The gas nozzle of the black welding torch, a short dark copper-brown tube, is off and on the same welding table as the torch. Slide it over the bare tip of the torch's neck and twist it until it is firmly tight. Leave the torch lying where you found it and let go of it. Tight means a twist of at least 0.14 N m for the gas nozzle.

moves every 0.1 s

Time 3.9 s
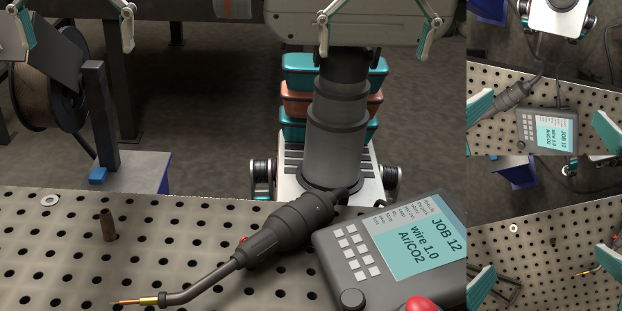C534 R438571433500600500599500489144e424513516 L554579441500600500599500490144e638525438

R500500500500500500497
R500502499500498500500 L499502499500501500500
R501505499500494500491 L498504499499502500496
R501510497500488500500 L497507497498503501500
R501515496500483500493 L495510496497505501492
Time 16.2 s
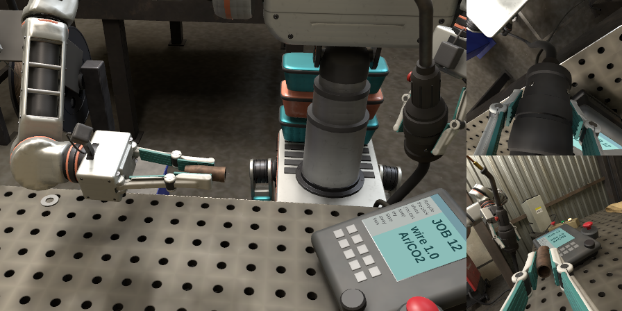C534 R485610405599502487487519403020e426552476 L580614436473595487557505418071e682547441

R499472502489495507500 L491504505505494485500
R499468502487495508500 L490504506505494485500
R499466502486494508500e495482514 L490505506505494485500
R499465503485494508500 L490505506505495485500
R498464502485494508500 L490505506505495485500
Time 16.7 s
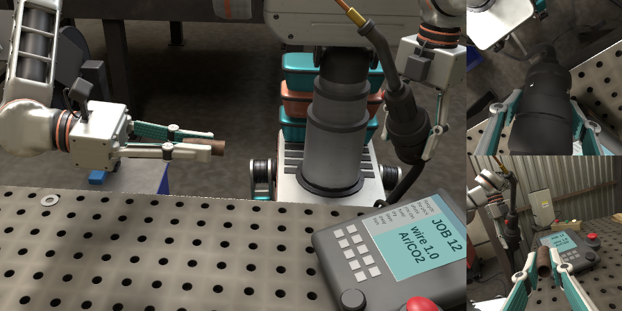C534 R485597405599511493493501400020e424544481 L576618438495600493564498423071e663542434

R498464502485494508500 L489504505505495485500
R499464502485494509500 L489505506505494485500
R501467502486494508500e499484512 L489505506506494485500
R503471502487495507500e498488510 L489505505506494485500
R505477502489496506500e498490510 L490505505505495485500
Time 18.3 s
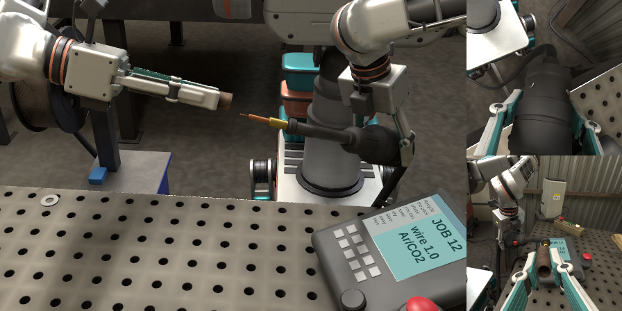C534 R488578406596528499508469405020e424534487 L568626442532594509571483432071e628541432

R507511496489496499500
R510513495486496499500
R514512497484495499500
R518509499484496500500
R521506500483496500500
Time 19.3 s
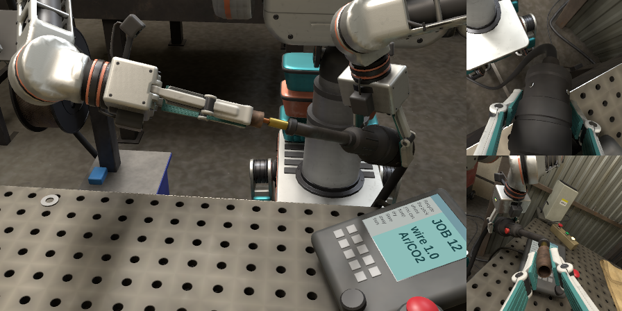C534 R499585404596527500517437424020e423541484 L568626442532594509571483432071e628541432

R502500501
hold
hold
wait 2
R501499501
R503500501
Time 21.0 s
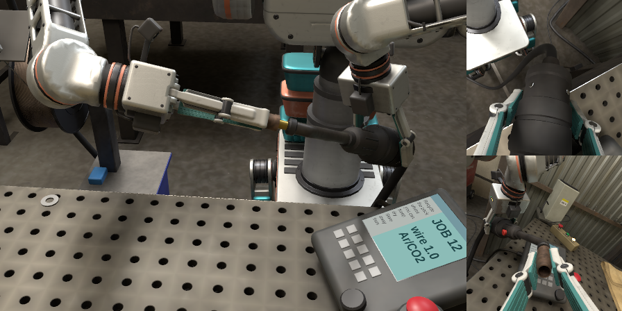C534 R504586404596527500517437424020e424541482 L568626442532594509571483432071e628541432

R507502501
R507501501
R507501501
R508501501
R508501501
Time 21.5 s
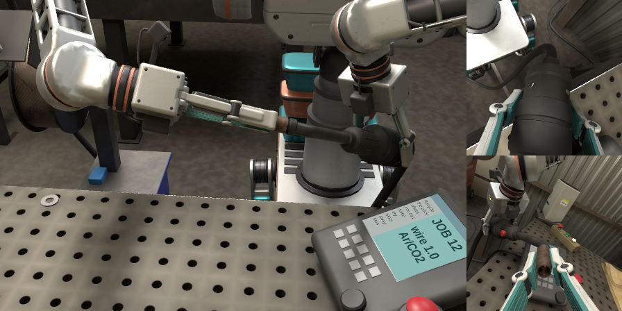C534 R507587404596527500517437424020e425541482 L568626442532594509571483432071e628541432

R508501501
R500499501 L499494500500500500500
hold
L498493500
hold
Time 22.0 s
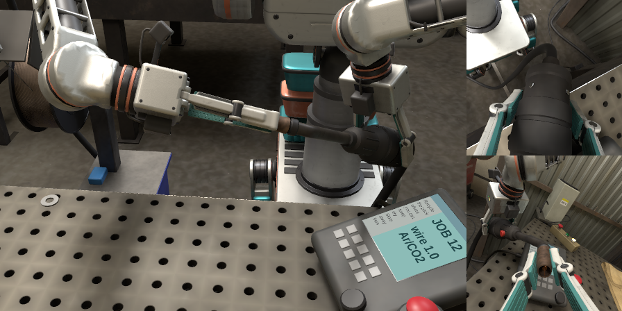C534 R508587404596527500517437424020e425541482 L568626442531595509571483432071e629541432

hold
hold
R500500501502500500500
R501500501513504500500
R501500501527508500500
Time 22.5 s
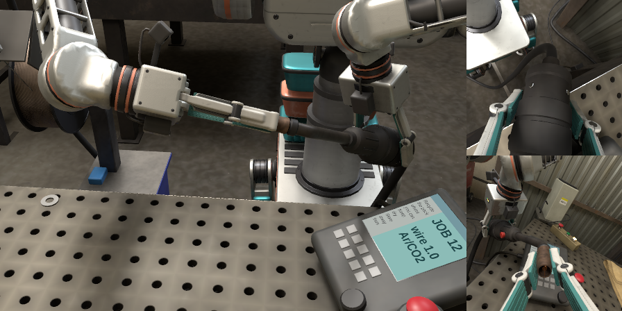C534 R508587404596527499515443419020e425541481 L568626442531595509571483432071e629541432

R502500501544512500500
R501499501556515500500
R501499501563517500500
R501499501565518500500e515481493
R501499501566518500500e511487495
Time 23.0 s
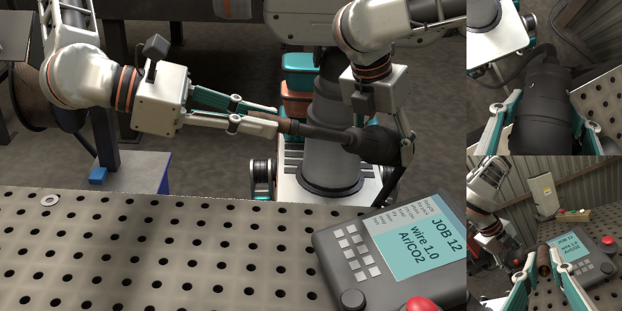C534 R508587404596527499494520402020e430534480 L568626442531595509572483432071e629541432

R501499501567518499500e504495499
R501499501567518499500e502499498
R500499501567518499500e501500499
R501500501567518499500e501500499
R501500501567518500500e499502500
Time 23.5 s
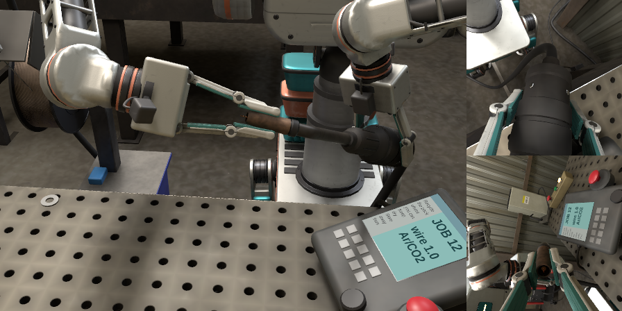C534 R508587404596527499475590465020e431532479 L568626442531595509572483432071e629541432

R501499501567518499500e500500500
R500499501567518499500e501500499
R501500501567518499500e500500501
R501500501567518500500e499502500
R501499501566518500500e500500500
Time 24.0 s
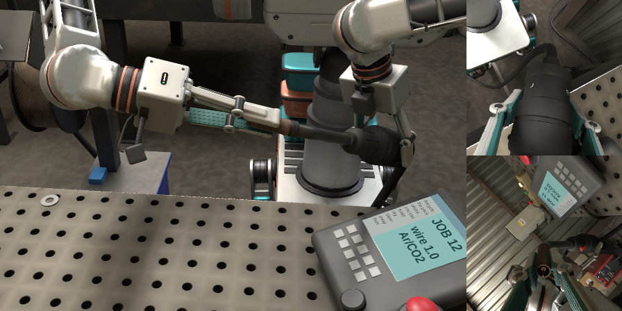C534 R508587404596527500477583551020e431532479 L568626442531595509572483432071e629541431

R501499502566518500500e500499501
R501500501567519499500e500499501
R501500501567518499500e499502500
R501500501567518499500e501500499
R501500501567518499500e501500499
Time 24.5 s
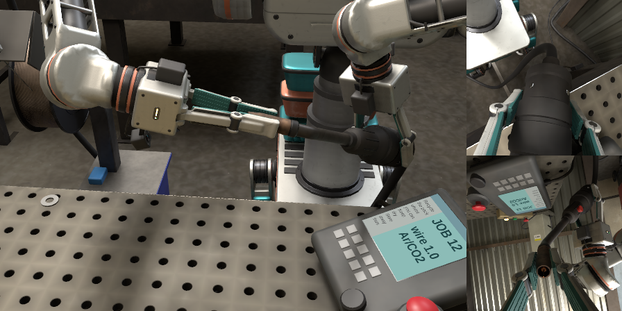C534 R508587404596527499502496600020e431532479 L568626442531595509572483432071e629541432

R501500501567518500500e501499500
R501499501567518500500e500501499
R501499502567518499500e498503500
R501499502567518499500e500501499
R501500502567518499500e503498498
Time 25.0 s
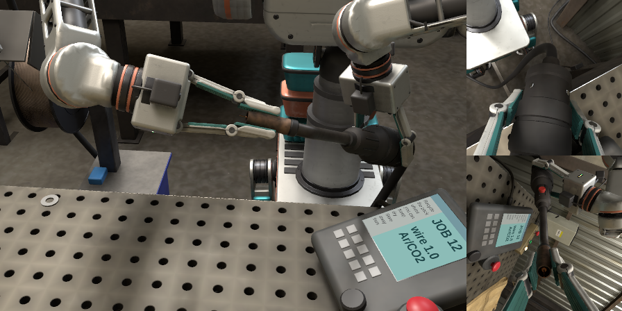C534 R508587404596527499524417550020e431532479 L568626442531595509571483432071e629541432

R501500502567518499500e502499498
R502500501564517499500e501501498
R501499501559516499500
R501500502552514499500
R502500501546512499500
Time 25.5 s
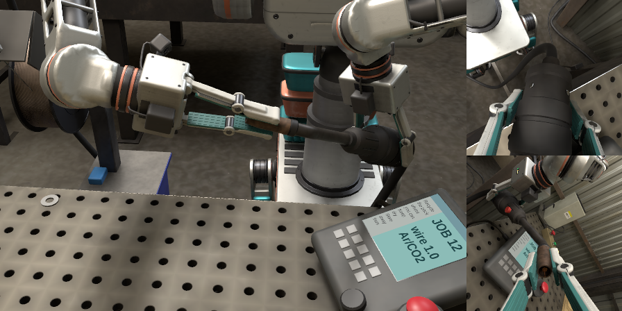C534 R508587404596527499525410465020e433530478 L568626442531595509571483432071e629541432

R502499501539510499500e513489494
R502499501532509500500
R501499501526507500500
R501499502520506500500
R501500502514503500500
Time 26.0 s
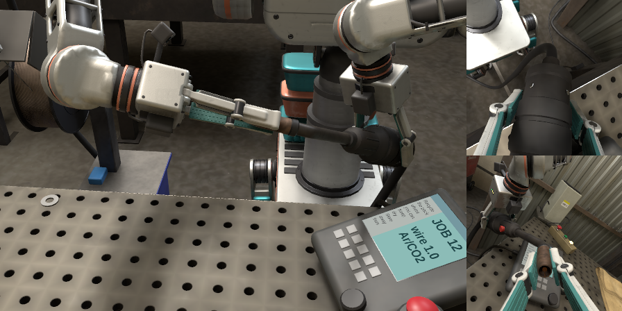C534 R508587404596527499519431430020e438526476 L568626442530595509571484432071e629541432

hold
hold
R501500501501500500500
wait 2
R501500501500500500514
hold
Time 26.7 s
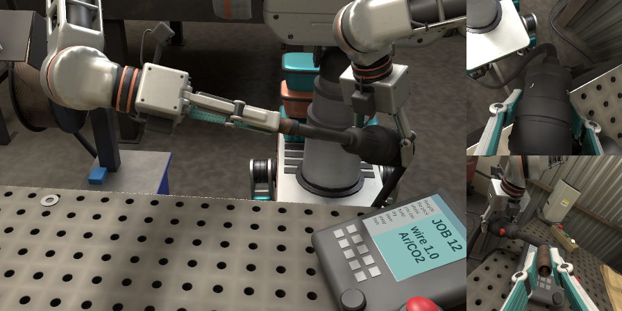C534 R508587404596527500518434427020e438525476 L568626442530595509571484432071e629541431

hold
R501499501
hold
hold
hold
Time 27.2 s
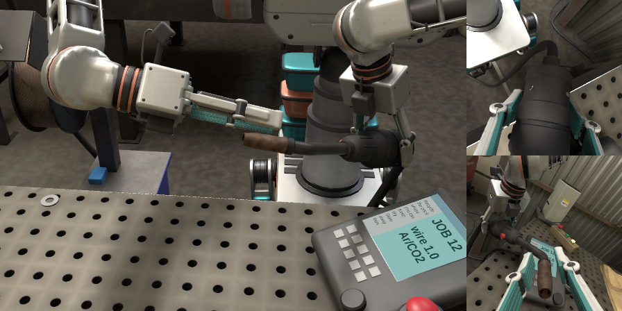C534 R508587404596527500518434427034e438525476 L568626442530595509572483433071e629541431

hold
R500500501492498500500
R500500501477493500500
R500500501463490500500
R500499501455487500500
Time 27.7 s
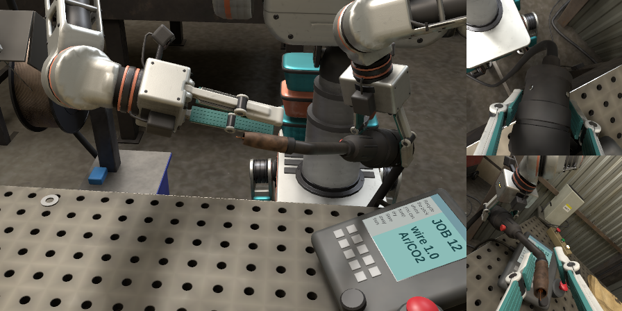C534 R508587404596527500523417448034e436527477 L568626442530595509572484433071e629541431

R500499501454488500500
R500499500458489500500
R500500500468492500500
R499500500481495500500
Re495506502
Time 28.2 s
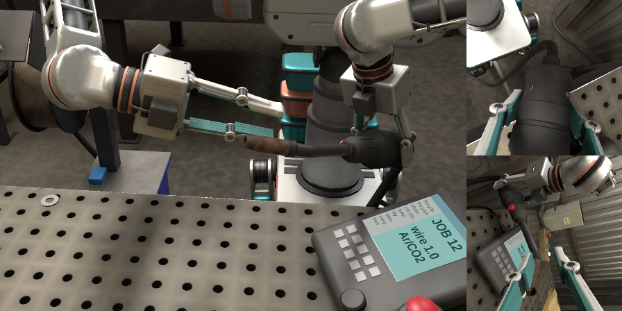C534 R508587404596527500527404495034e431533479 L568626441530595510573484434071e630541431

hold
R500499500500500500466
R500499500500500500500
hold
hold
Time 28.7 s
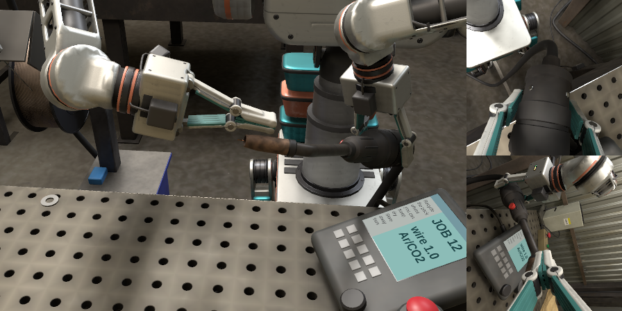C534 R508587404596527500527404496000e430534479 L568626442530595509572484433071e630541431

hold
hold
R501499501
hold
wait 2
R500499501507502500500
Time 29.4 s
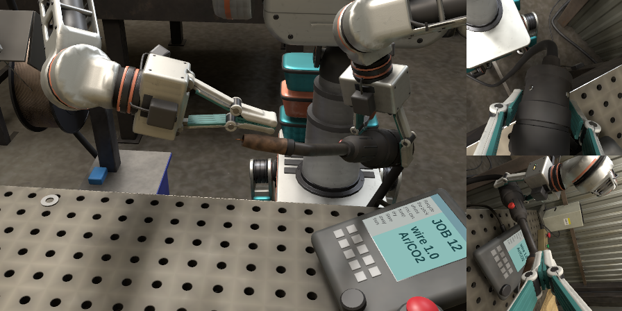C534 R508587404596527500527404496000e430533479 L568626442530595509572484433071e629541431

R500499501514504500500
R500499501513504500500
hold
R500500501
hold
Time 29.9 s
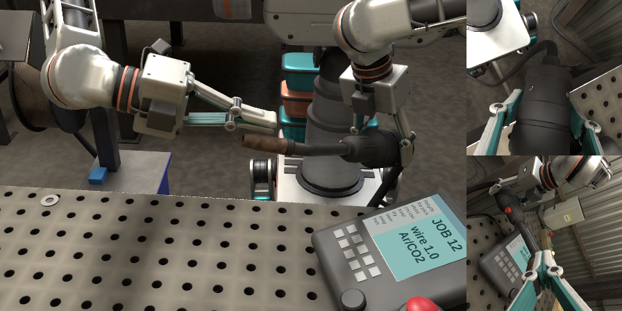C534 R508587404596527499526405483000e431532479 L568626442530595509572483433071e629541431

hold
R500500503500500500540
R499502505500500500540
R497505507500500500540
R497509507500500500540
R497511504499499500522
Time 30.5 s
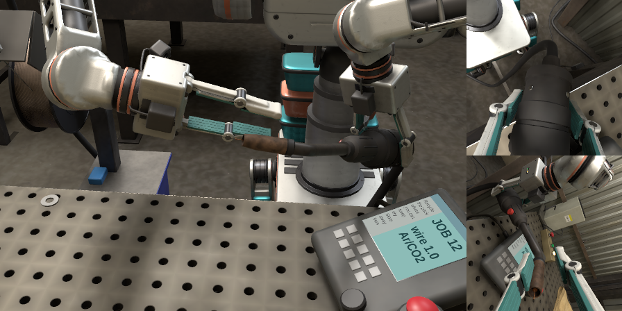C534 R508589406596527499526405483042e430532480 L568626442530595509572484433071e629541431

R498512501498498499500
R499510494497497499500
R499509489497496499500
R500505487497497499500
R500503487498498499495
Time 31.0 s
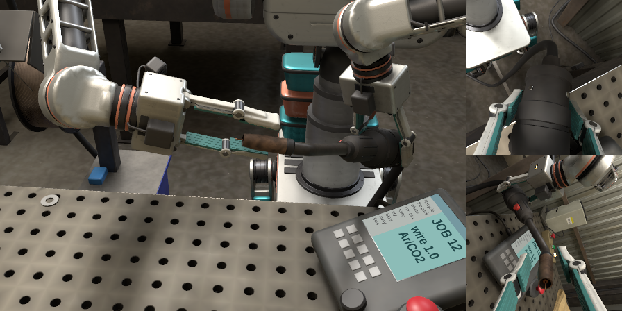C534 R507593403597525502526404487046e432537475 L568626442530595509572483433071e629541431

R500502489
R500501492
R500501495500500500505
hold
hold
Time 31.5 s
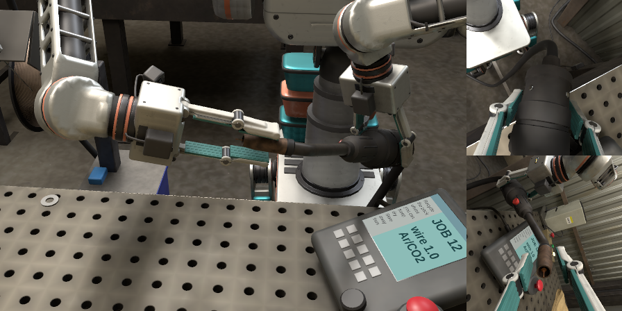C534 R507594399597525503525404488041e434539472 L568626442530595509572483433071e629541431

R500499501500500500460
hold
hold
hold
hold
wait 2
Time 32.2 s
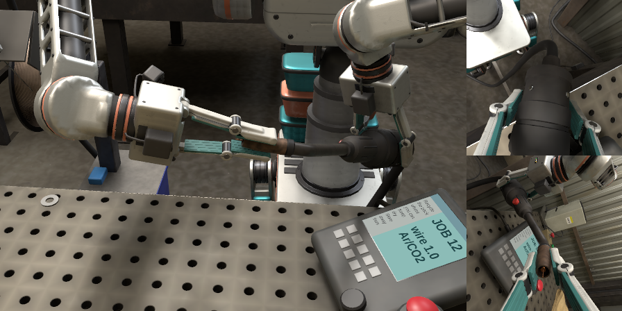C534 R507594399597525503525404488020e434539472 L568626442530595509572484433072e629541431

hold
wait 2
R501499501505501500500
R501499501510503500500
R501499501513503500500
R501499501513504500500
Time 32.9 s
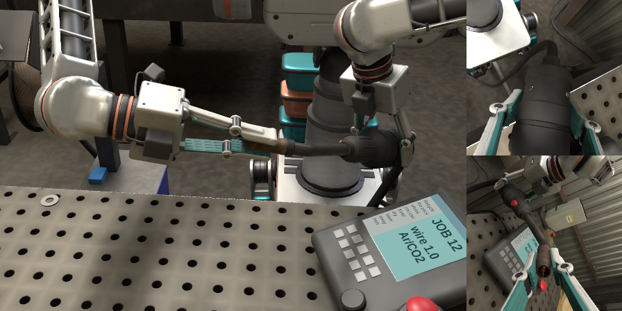C534 R507594400597525503525405480020e435538472 L568626442530595509572484432072e630541431

R500499501511503500500
R500500501508502500500
R500499501506501500500
R500500501504501500500
R500500501504501500500
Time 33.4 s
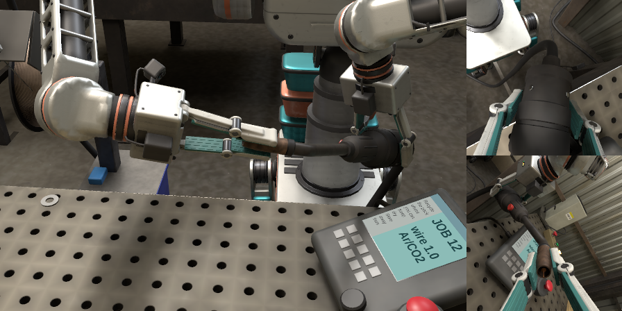C534 R507594400597525503524408471020e436537471 L568626442529595510572484432072e630541431

R500499501504501500500
hold
hold
hold
R500500500501500500529
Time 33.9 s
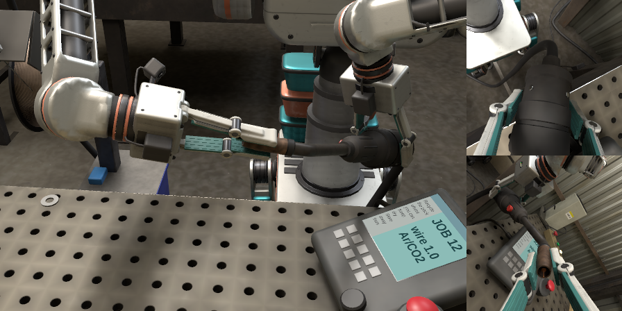C534 R507594400597524503524409468021e436537471 L568626442530595509572484432072e630541431

hold
hold
R500499501
hold
hold
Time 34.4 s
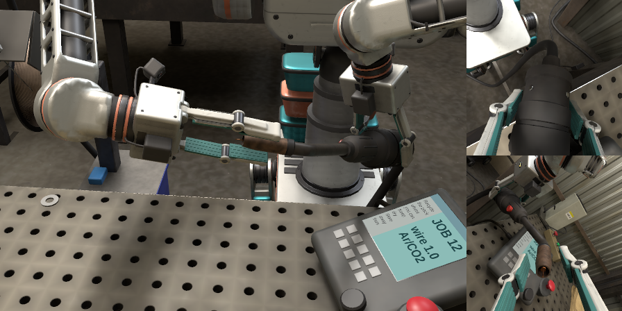C534 R507594399597524504524409467050e436537471 L568626442530595509572484433072e630541431

R499499501
R491497501e495502504
R479494500500500500504e492504506
R465491500
R454487501500500500505 L499493500
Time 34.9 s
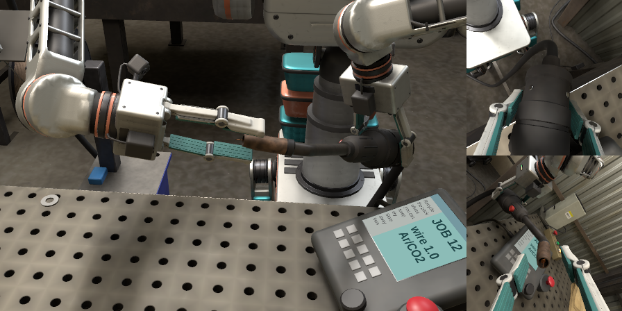C534 R499592399597524503524409467055e434538472 L568626442530595509572484433072e630541431

R454479511 L492493497500501500500
R459470523 L483493493499502502500
R468464535500500500500 L471493488498502505500
R475462541 L461493483497503508500
R483467538 L452494479496503510500
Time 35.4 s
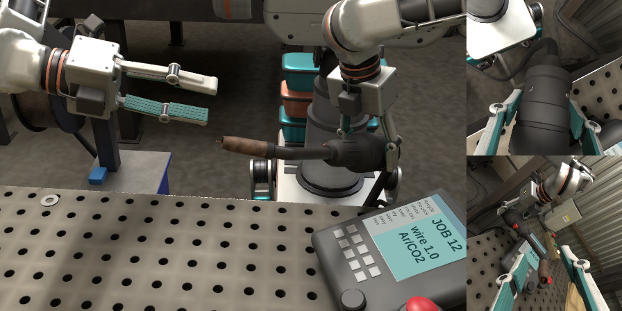C534 R484579410597525502524409466055e426533485 L559626437524597506572486432072e625542432

R489475530 L448494476495503512500
R494485519 L447496476495503512500
L448497476495503512500
L454502478496503510500
L461508480496502508500
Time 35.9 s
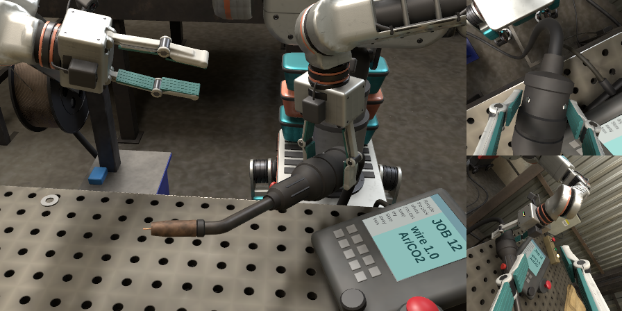C534 R482574416597525503524409466055e423529493 L538628428510600500571493430072e616546433

L471516484
L479521487498501504500
L485523489
L487522490
L489521492
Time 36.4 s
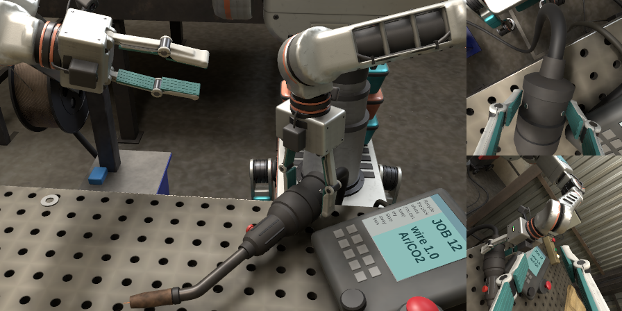C534 R482574416597525503524409467055e423529493 L530639422507600498570494429072e608554433

L490519492
L491515493
L493511493
L494512494
L494511494
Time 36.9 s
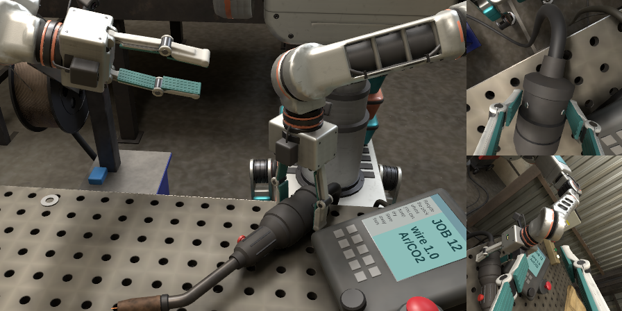C534 R482574416597525503524409467055e423529493 L527643420505600497570495429072e605558434

L496512495501500499500
hold
hold
hold
hold
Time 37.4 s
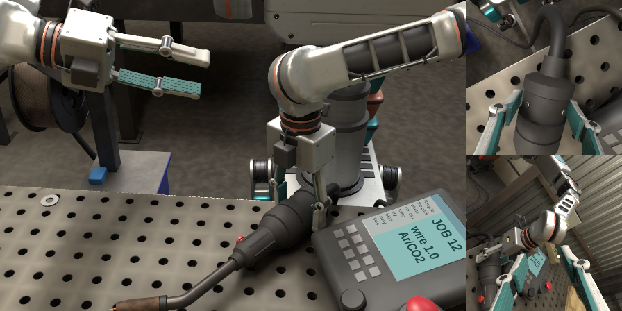C534 R482574417597525503524409467055e423529493 L527643419506600499571495429072e603559434

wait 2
R498500498
R498500496
R497500496e499502500
Re498503500 Le500513498
hold
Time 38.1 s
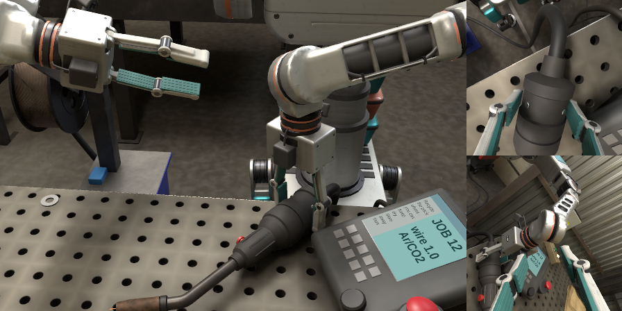C534 R482574416597525503524409467055e423530493 L527643419506600499571495429071e603559434

hold
hold
L498510498
L499505499e501501500
L500504500499501501514e502497499
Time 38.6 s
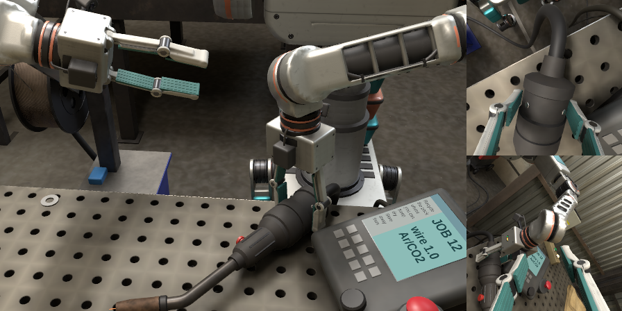C534 R482574416597525503524409467055e423530493 L527643419506600499571495429071e604560434

L501503500499501501512
hold
L501502501
L501499501
L501492501
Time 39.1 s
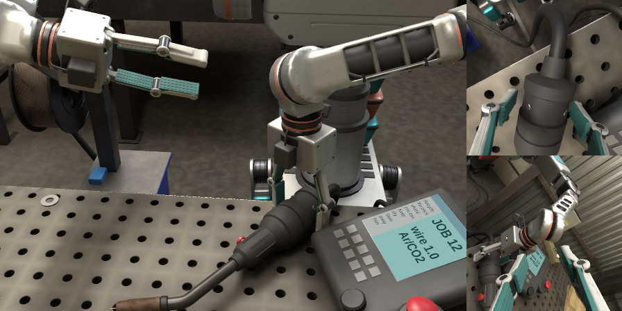C534 R482574416597525503524409467055e422530493 L527644419505600498570495429086e604559434

L501482501e503492500
L502469503e506486500
L504460506499500501500
L510454510498500503500
L516452513496500505500
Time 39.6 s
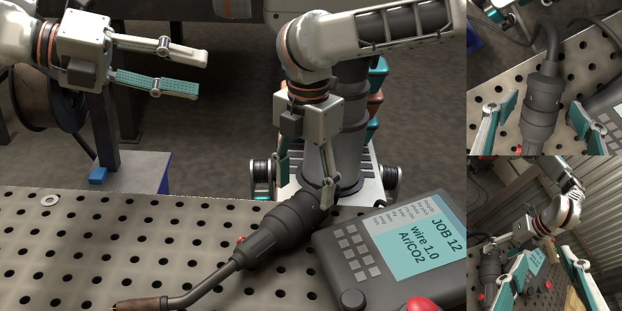C534 R482574416597525503524409467055e423530493 L529629421503600496570495429084e608553433

L521452518494500507500
R501500500 L523456521493500508500
L520464519494500507500
L516474514496500505500
L510485508498500503500
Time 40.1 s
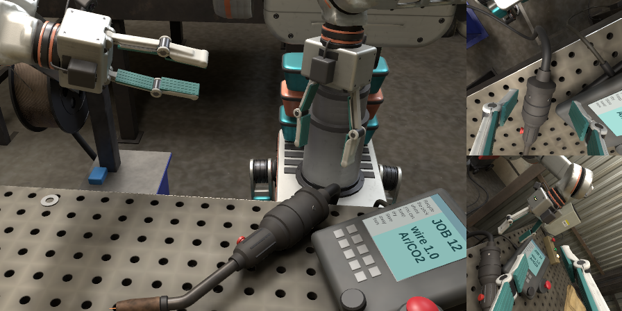C534 R482574416597525503524409467055e423530493 L537614428493599487571495429084e624541432

hold
hold
hold
hold
hold
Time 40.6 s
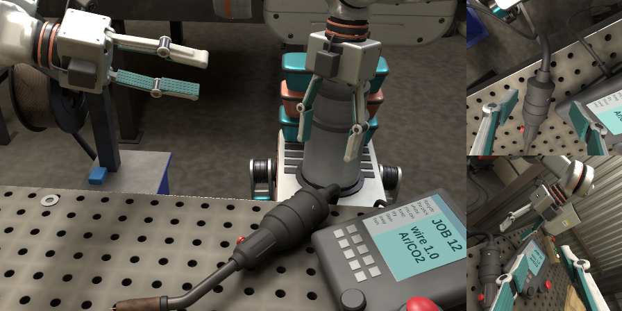C534 R482574415597525503524409467055e423530493 L538612429492599487571496429084e626540432

hold
hold
hold
hold
hold
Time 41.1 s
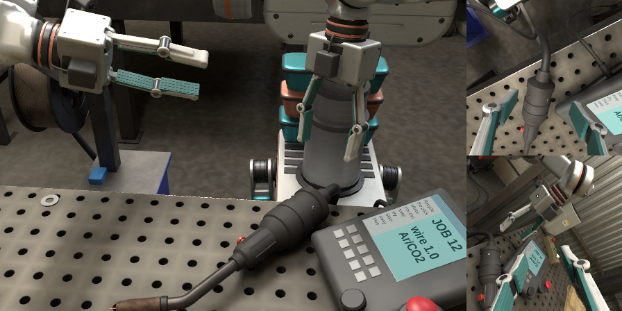C534 R482574415597525503524409467055e423530493 L538612429492599487571496429084e626540432

done
